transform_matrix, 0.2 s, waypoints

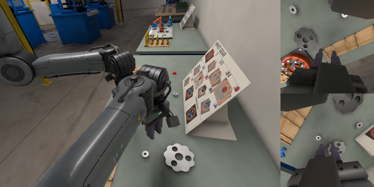R 293 -121 108, 0 0 -100, 100 0 0, 24. L 293 18 109, 0 -1 -100, -100 -1 0, 30. Base. Camera 78 -350 506, 48 64 -59, 76 -64 -7
right matrix: -0.003 1.000 0.003 0.293 1.000 0.003 -0.002 -0.121 -0.002 0.003 -1.000 0.108; gripper: 0.024
left matrix: 0.006 -1.000 -0.003 0.293 -1.000 -0.006 -0.006 0.018 0.006 0.003 -1.000 0.109; gripper: 0.030
base: 0.000 0.000 0.000

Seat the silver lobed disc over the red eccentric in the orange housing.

right matrix: -0.002 1.000 0.003 0.293 1.000 0.002 -0.001 -0.123 -0.001 0.003 -1.000 0.108
left matrix: 0.006 -1.000 -0.003 0.294 -1.000 -0.006 -0.005 0.017 0.005 0.003 -1.000 0.109
base: -0.004 -0.051 0.092
